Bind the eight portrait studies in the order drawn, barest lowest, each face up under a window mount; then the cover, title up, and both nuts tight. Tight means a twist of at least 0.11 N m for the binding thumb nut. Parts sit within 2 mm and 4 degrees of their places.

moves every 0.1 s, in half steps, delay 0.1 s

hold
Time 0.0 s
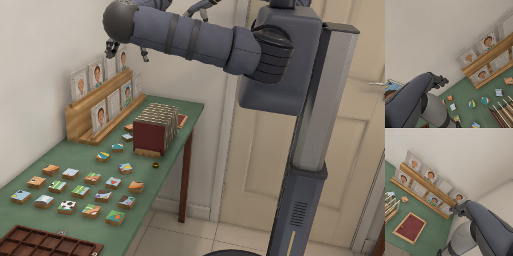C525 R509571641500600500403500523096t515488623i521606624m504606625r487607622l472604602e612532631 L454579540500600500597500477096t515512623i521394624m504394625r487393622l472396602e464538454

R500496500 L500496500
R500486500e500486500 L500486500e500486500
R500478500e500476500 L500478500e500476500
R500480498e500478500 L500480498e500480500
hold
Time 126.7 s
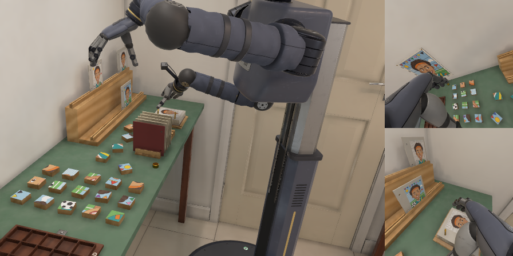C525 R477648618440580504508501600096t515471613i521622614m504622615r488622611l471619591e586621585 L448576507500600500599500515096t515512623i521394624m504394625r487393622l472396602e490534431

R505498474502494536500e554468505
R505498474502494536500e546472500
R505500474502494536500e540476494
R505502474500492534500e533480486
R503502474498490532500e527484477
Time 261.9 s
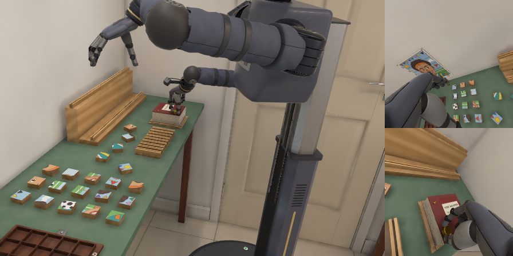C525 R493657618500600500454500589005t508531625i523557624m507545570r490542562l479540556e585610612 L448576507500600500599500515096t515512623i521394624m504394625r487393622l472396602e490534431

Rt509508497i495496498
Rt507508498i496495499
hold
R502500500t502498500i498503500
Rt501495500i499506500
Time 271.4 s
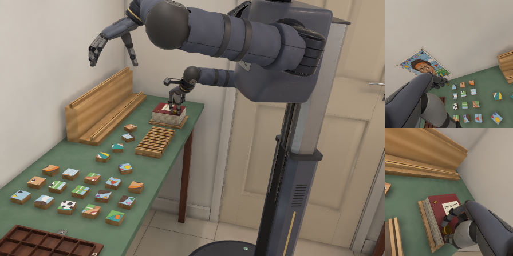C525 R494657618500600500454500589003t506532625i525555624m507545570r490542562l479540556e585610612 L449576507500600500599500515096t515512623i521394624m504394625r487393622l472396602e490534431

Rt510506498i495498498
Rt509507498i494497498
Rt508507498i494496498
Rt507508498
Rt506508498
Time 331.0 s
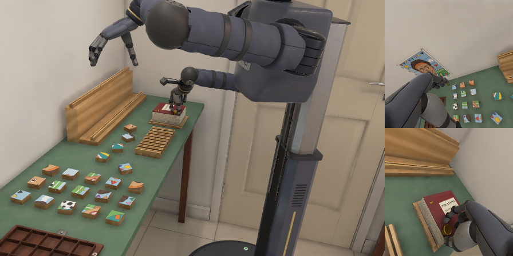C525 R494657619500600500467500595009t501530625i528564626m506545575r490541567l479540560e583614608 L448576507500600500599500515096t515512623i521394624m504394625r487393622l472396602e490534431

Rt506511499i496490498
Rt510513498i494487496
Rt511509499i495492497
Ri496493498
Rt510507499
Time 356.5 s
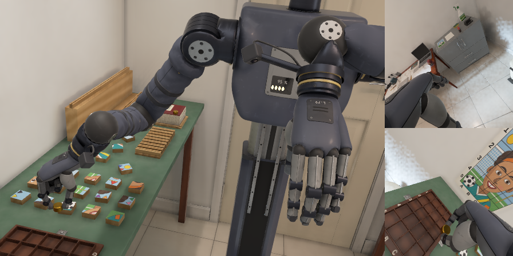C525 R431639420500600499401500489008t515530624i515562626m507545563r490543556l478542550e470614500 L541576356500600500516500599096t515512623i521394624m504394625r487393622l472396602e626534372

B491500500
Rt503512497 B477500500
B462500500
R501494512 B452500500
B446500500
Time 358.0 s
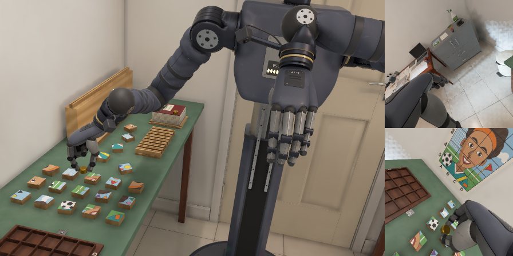C525 R433639466500600499400500496008t516530624i515562626m507545563r490543556l478542550e478614543 L539576395500600500523500597096t515512623i521394624m504394625r487393622l472396602e625534406

R500500504 B500500452
B500500446
L498502498 B500500440
B500500434
R500500504t501512497 B500500429
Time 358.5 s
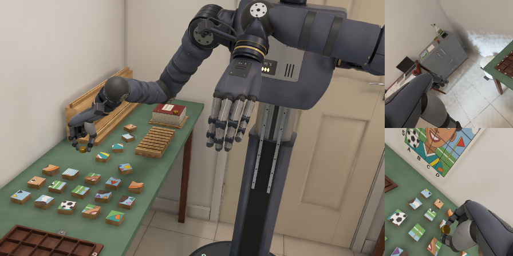C525 R425639498500600499401500517008t516530624i515562626m507545563r490543556l478542550e486614564 L514576406500600500543500590096t515512623i521394624m504394625r487393622l472396602e600534398

B500500424
B500500421
R500498500 B500500420
B500500419
B500500418
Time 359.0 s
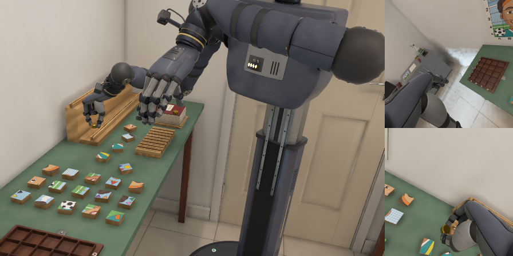C525 R426639543500600499411500545008t516530624i515562626m507545563r490543556l478542550e503614588 L483576429500600500568500574096t515512623i521394624m504394625r487393622l472396602e563534396

B500500418
B500500420
B500500423
B500500427
B500500431
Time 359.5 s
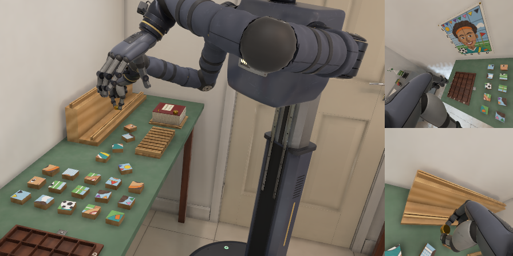C525 R440639586499600499428500570008t516530624i515562626m507545563r490543556l478542550e527614606 L461576460500600500586500550096t515512623i521394624m504394625r487393622l472396602e528534405

B500500436
R500500498 B500500442
B500500448
B500500455
B500500463
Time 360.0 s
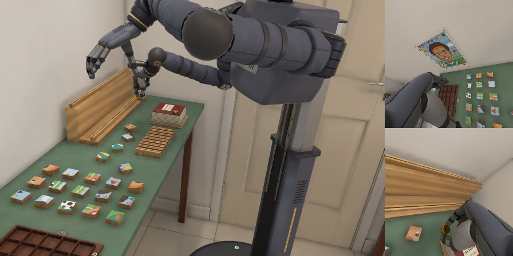C525 R458639613499600499445500583008t516530624i515562626m507545563r490543556l478542550e547614614 L452576486500600500595500531096t515512623i521394624m504394625r487393622l472396602e505534418

Rt500512496 B500500472
R500498498 L502500496 B500500480
B500500489
R498498496 L500500496
hold
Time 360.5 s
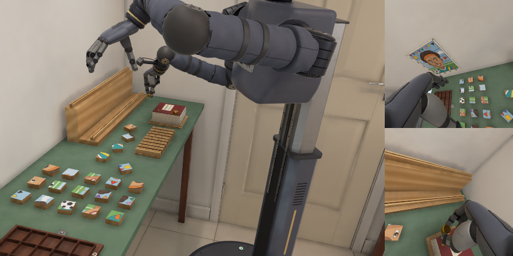C525 R465639620499600499450500587008t514530624i515562626m507545563r490543556l478542550e553614616 L450576493500600500597500525096t515512623i521394624m504394625r487393622l472396602e499534422

hold
hold
R500500502t502511497i502488496
hold
hold
R512508503500502500500
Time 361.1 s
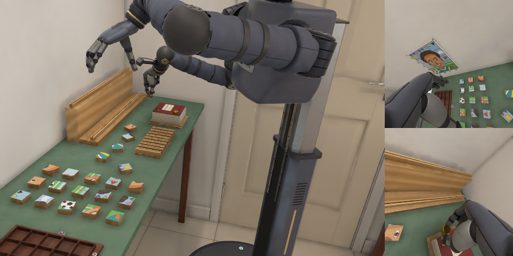C525 R464639620499600500450500587008t514530624i515562625m507545563r490543556l478542550e553614616 L450576493500600500597500525096t515512623i521394624m504394625r487393622l472396602e499534422

R526520507
R535530512500504500500
R537536512502506498500
R532538510
R524536507500502500500
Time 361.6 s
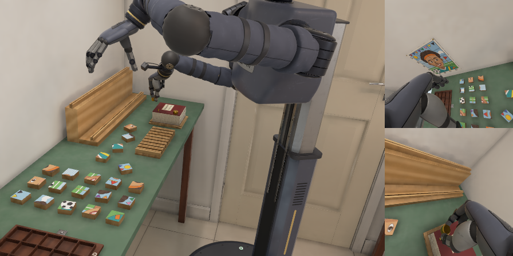C525 R472646622500600500453500588008t514530624i515561625m507545563r490543556l478542550e563614613 L450576493500600500597500525096t515512623i521394624m504394625r487393622l472396602e499534422

R514530505500502500500
R506522502
hold
hold
Rt503511497
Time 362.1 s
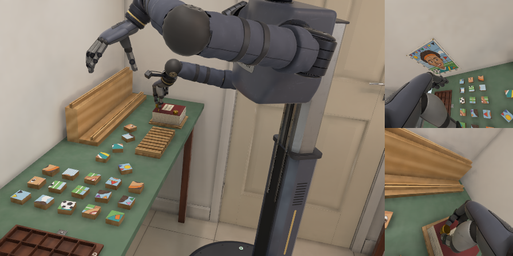C525 R474652623500600500454500589008t514530624i515561625m507545563r490543556l478542550e566614611 L450576493500600500597500525096t515512623i521394624m504394625r487393622l472396602e499534422

hold
R500502500
R500508500
R500514500
R500512500e502498502
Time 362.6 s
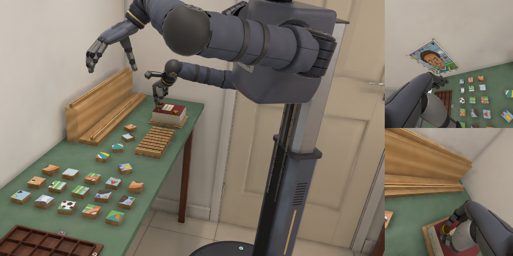C525 R474653623500600500454500589008t516530624i515561625m507545563r490543556l478542550e566615611 L450576493500600500597500525096t515512623i521394624m504394625r487393622l472396602e499534422

R500510500e502498504
R500508500
R500506500
R500508500498500500500
R500510500
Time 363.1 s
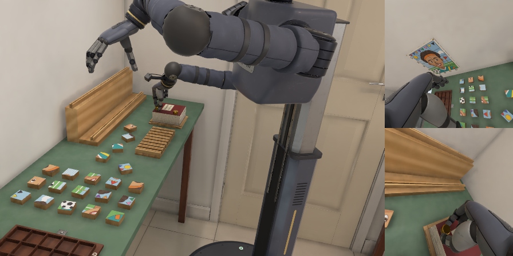C525 R474655623500600500454499589008t516530624i515561625m507545563r490543556l478542550e566614611 L450576493500600500597500525096t515512623i521394624m504394625r487393622l472396602e499534422

R502510500
hold
hold
hold
Rt499511497
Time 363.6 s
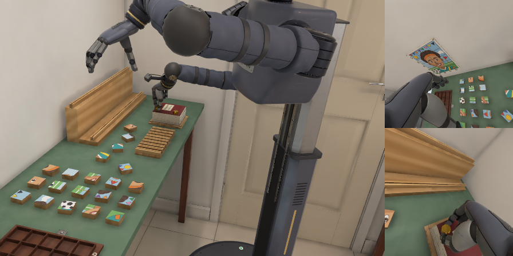C525 R474656623500600500454500589008t517530624i515561625m507545563r490543556l478542550e566615611 L450576493500600500597500525096t515512623i521394624m504394625r487393622l472396602e499534422

R504504500
hold
hold
hold
hold
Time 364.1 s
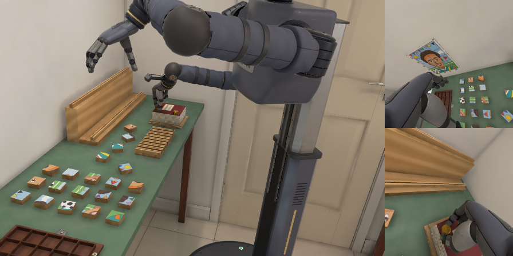C525 R474656623500600500454500589008t514530624i515561625m507545563r490543556l478542550e567615611 L450576493500600500597500525096t515512623i521394624m504394625r487393622l472396602e499534422

R498496500
R498492500
R500490500
R500488500
R500486500
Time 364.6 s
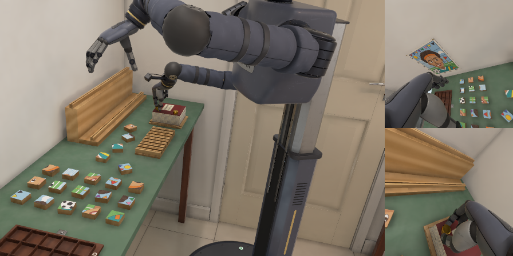C525 R474655623500600500454500589008t514530624i515561625m507545563r490543556l478542550e566614611 L450576493500600500597500525096t515512623i521394624m504394625r487393622l472396602e499534422

R500484500t503512497i502489497
R500488500
hold
hold
hold
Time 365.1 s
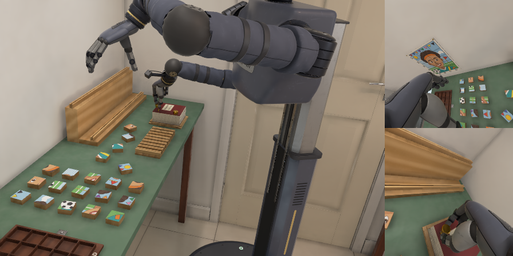C525 R474652623500600500454500589008t516530624i516562626m507545563r490543556l478542550e566614612 L450576493500600500597500525096t515512623i521394624m504394625r487393622l472396602e499534422

R511502513
R523502523
R533502532
R534502536e538478508
R532506534502502500500e536478506
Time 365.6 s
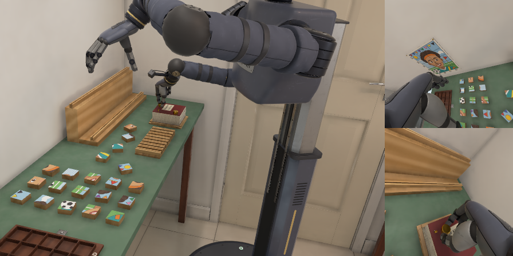C525 R479653629500600500454500589008t516530624i516562626m507545563r490543556l478542550e573611613 L450576493500600500597500525096t515512623i521394624m504394625r487393622l472396602e499534422

R525508525
R513512515t500511497
R506514504
R502510500
R500506500
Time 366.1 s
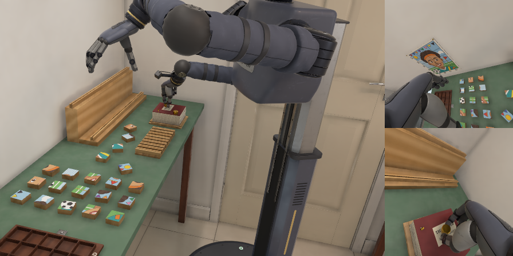C525 R484656633500600500455500589008t515530624i516562626m507545563r490543556l478542550e577609612 L450576493500600500597500525096t515512623i521394624m504394625r487393622l472396602e499534422

R502506500
R504506500t502508498i501491497
Rt500503499i500497499
Rt500499500i500501500
Rt500498500i500502500
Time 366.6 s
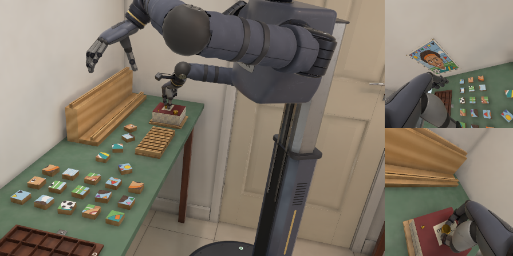C525 R484657634500600500455500589009t515529624i516562626m507545563r490543556l478542550e577609612 L450576493500600500597500525096t515512623i521394624m504394625r487393622l472396602e499534422

Rt500497500i500503500
Rt500496500i500504500
Rt500491500i500510500m500499505r500498504l500499503
Rt500493500m500498507r500499504
Rm499499508r500498507l501498506
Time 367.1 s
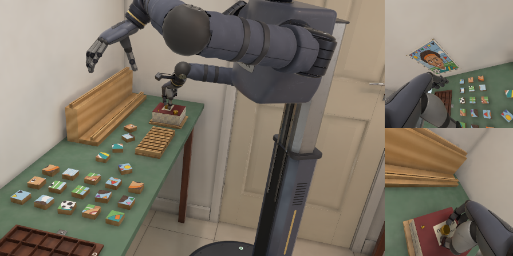C525 R484657634500600500455500589020t515522624i516571626m507544566r490542558l478541552e577609612 L450576493500600500597500525096t515512623i521394624m504394625r487393622l472396602e499534422

Ri499502500m499500506l500499503
Rr500500504
Rm500501502r500500502l500500502
Rr500500502
Rm500500501
Rm500500501r500500501l501500502
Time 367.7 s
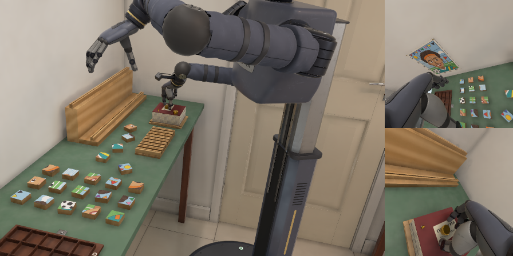C525 R484657634500600500455500589025t515519624i515574626m506543574r490540565l478540558e577609612 L450576493500600500597500525096t515512623i521394624m504394625r487393622l472396602e499534422

hold
R500500500500498500500
R498500498t500504501i500495500
Ri500494500
Rt500505500i500493500
Rt500506500i500493500
